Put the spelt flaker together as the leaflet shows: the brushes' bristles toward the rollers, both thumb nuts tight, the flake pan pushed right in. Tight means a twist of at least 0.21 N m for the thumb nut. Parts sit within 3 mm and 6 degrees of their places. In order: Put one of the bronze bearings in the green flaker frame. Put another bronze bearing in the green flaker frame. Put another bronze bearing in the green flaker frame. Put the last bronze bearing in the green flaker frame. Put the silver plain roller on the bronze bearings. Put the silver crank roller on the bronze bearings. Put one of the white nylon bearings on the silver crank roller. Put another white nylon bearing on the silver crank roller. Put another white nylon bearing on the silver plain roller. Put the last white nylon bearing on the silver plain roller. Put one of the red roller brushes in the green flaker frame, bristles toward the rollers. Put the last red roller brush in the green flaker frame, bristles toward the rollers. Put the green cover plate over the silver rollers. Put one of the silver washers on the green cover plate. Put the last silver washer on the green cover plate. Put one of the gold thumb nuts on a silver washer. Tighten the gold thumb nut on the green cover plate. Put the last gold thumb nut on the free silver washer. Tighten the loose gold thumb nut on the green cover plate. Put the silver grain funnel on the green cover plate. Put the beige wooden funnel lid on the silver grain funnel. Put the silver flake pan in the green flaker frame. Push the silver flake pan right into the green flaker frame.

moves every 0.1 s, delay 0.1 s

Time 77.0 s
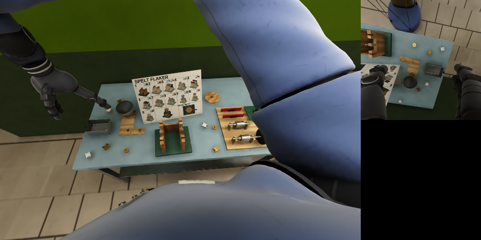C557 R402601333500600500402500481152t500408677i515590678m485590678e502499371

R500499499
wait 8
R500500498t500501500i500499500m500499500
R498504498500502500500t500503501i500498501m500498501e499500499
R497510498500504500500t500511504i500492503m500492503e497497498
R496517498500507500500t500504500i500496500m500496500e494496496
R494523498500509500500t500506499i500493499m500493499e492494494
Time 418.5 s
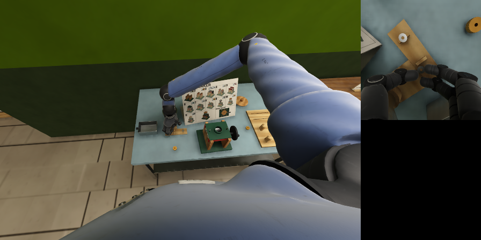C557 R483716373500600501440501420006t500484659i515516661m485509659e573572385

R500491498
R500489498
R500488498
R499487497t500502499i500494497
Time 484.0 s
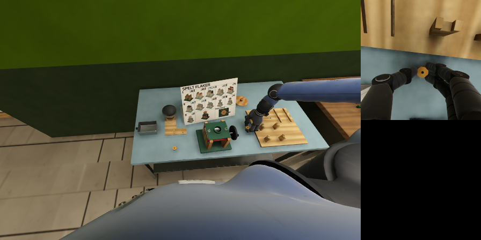C557 R627717377500600500513500401017t500481676i515520678m485521678e677558313

hold
R500495498
R500492498
R499489499
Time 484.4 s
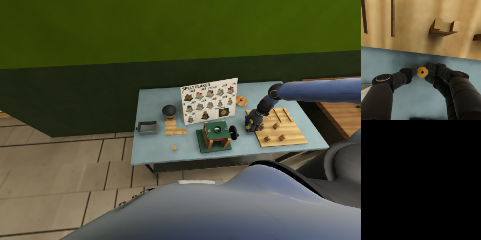C557 R627716377500600500513500401017t500481676i515520678m485521678e677558313

R499486500
R499483499
R499480499
R498477498
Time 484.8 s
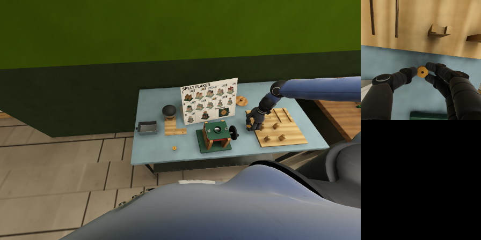C557 R627710377500600500513500401017t500481676i515520678m485521678e679556310

R496474497
R492472496
R488470494
R486470493
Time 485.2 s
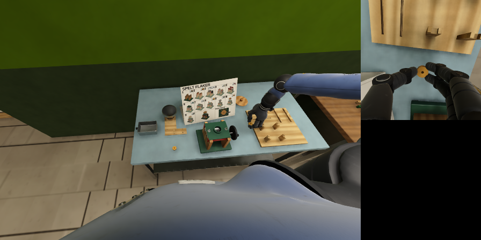C557 R624699376500600500513500401017t500481676i515520678m485521678e681554306

R486470494
R486470493
R486470492
R486470492
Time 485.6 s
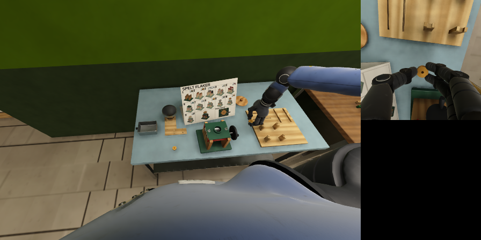C557 R619687374500600500513500401017t500481676i515520678m485521678e683551302

R486471493
R484473493e501494501
R481478491e499494503
R476482490
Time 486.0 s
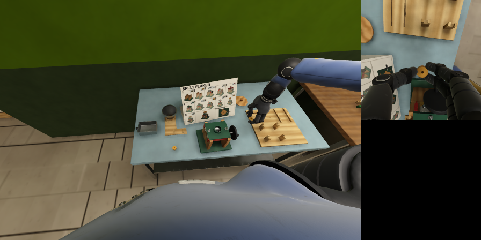C557 R612675371500600501513500401017t500481676i515520678m485521678e683549300

R472488487
R470491487
R470491488
R471491488
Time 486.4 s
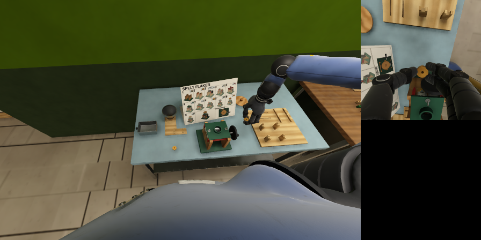C557 R601671366501600500513500401017t500481676i515520678m485521678e682548305

R472491487
R475492487e494496513
R476492489
R478492491
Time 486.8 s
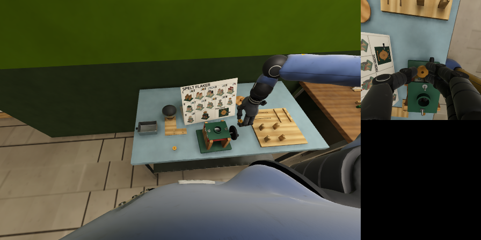C557 R590668361501600500513500401017t500481676i515520678m485521678e678548312

R479494490
R480496492
R481499493
R482501494
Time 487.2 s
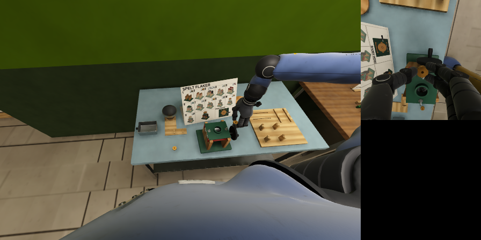C557 R581666358501600500513500401017t500481676i515520678m485521678e675547319

R484501494
R486501495e494498510
R487502495
R489501496
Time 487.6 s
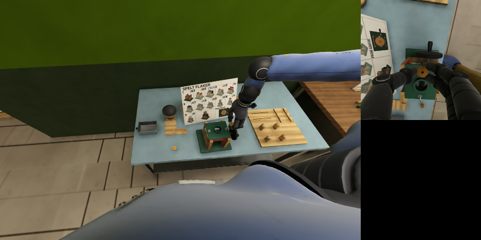C557 R575667356500600500513500401017t500481676i515520678m485521678e671546325

R491501497
R494502498
R496503498
R497503498
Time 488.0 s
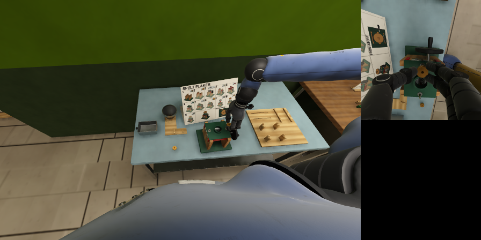C557 R572668356500600500513500401017t500481676i515520678m485521678e669547329

hold
R499500499
R499499499
hold
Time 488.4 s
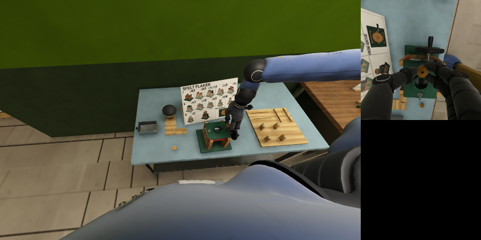C557 R572669356500600500513500401017t500481676i515520678m485521678e668547329

hold
R499499499
R499501499
R499502498
R499503498
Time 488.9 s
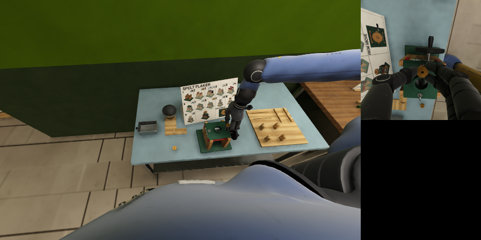C557 R572670356500600500513500401017t500481676i515520678m485521678e668548330

R499503498
R499502498
R499501499
R499501499t500507498i500493497m500493497
